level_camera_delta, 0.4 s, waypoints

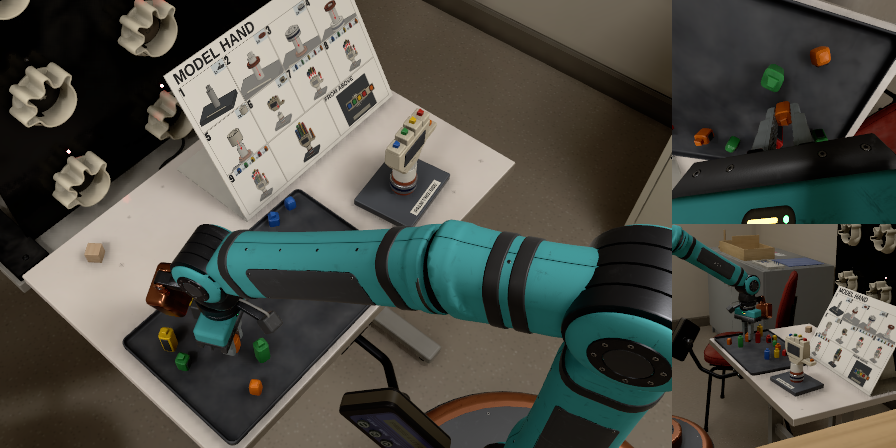R -174 1052 533, 0 100 0, -26 0 -96, 19. Camera 1089, -1 81 58, 100 1 0

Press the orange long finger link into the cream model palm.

R534436541500532500492
